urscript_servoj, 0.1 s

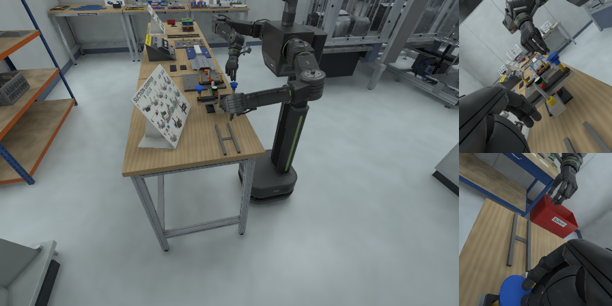R joints 95 31 -94 134 66 -58 48, 344 42 1089, 0 1 -100, 44 90 0, 2, tips 12 32 105, 20 47 105, 5 47 105, -8 33 55, -18 33 51. L joints 82 77 -91 82 147 -81 -94, 445 355 1070, -1 -34 -94, -1 94 -34, 52, tips 13 -7 105, 20 -71 106, 6 -72 105, -9 -34 55, -18 -33 50. Torso joints 802. Base. Camera 655 1177 1595, -19 -71 -67, -97 23 2
servoj([1.6572, 0.5396, -1.6345, 2.3416, 1.1454, -1.0205, 0.8294]) # right
rq_move(248) # right
set_thumb([0.012, 0.032, 0.105]) # right
set_index([0.020, 0.047, 0.105]) # right
set_middle([0.005, 0.047, 0.105]) # right
set_ring([-0.008, 0.033, 0.055]) # right
set_little([-0.018, 0.033, 0.051]) # right
servoj([1.4372, 1.3458, -1.5874, 1.4388, 2.5661, -1.4104, -1.6408]) # left
rq_move(91) # left
set_thumb([0.013, -0.007, 0.105]) # left
set_index([0.020, -0.071, 0.106]) # left
set_middle([0.006, -0.072, 0.105]) # left
set_ring([-0.009, -0.034, 0.055]) # left
set_little([-0.018, -0.033, 0.050]) # left
set_torso([0.802])
set_base([0.000, 0.000, 0.0000])

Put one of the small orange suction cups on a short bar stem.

servoj([1.6631, 0.5635, -1.6318, 2.3439, 1.1641, -1.0132, 0.8052]) # right
rq_move(237) # right
set_thumb([0.012, 0.029, 0.105]) # right
set_index([0.020, 0.051, 0.105]) # right
set_middle([0.005, 0.051, 0.105]) # right
servoj([1.4368, 1.3462, -1.5875, 1.4400, 2.5659, -1.4095, -1.6409]) # left
rq_move(90) # left
set_index([0.020, -0.072, 0.106]) # left
set_ring([-0.009, -0.034, 0.056]) # left
set_little([-0.017, -0.033, 0.050]) # left
set_base([0.000, 0.000, 0.0003])
